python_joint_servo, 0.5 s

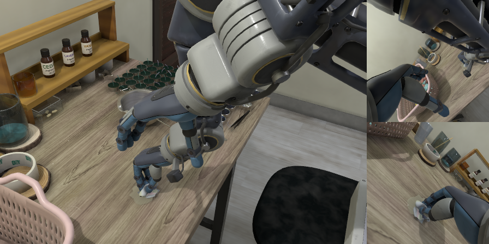R joints -9 63 -20 118 151 42 -144, 684 -160 14, 0 10 -99, 100 0 0, 0, tips 13 35 104, 18 46 106, 3 45 105, -10 40 102. L joints -56 12 -30 138 83 -11 -57, 569 -24 275, 0 0 -100, -100 0 0, 81, tips 13 10 103, 18 -89 104, 3 -89 105, -11 -90 102. Torso joints 580. Camera 394 295 584, 34 -73 -59, -89 -45 5
right.servo_j([-0.157, 1.095, -0.349, 2.055, 2.640, 0.740, -2.507])
right.gripper.move(0.000)
right.move_thumb(0.013, 0.035, 0.104)
right.move_index(0.018, 0.046, 0.106)
right.move_middle(0.003, 0.045, 0.105)
right.move_ring(-0.010, 0.040, 0.102)
left.servo_j([-0.984, 0.206, -0.516, 2.411, 1.451, -0.197, -1.000])
left.gripper.move(0.081)
left.move_thumb(0.013, 0.010, 0.103)
left.move_index(0.018, -0.089, 0.104)
left.move_middle(0.003, -0.089, 0.105)
left.move_ring(-0.011, -0.090, 0.102)
torso.move(0.580)

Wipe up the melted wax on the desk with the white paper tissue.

right.servo_j([-0.175, 1.092, -0.339, 2.058, 2.667, 0.731, -2.517])
right.move_thumb(0.014, 0.046, 0.099)
right.move_index(0.017, 0.036, 0.102)
right.move_middle(0.003, 0.042, 0.104)
left.servo_j([-0.982, 0.208, -0.514, 2.412, 1.437, -0.197, -0.985])
torso.move(0.581)
